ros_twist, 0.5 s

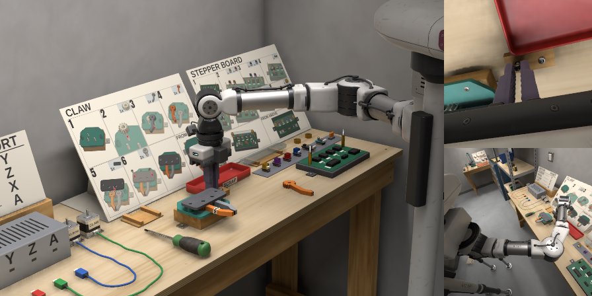R 763 276 38, 0 0 -100, 38 -93 0, 9. Camera -815 1041 796, 84 -42 -35, -46 -89 -3

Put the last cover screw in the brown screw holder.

twist: {linear: {x: 0.001, y: 0.001, z: -0.018}, angular: {x: 0.00, y: 0.00, z: 0.00}}
gripper: {position: 0.020}
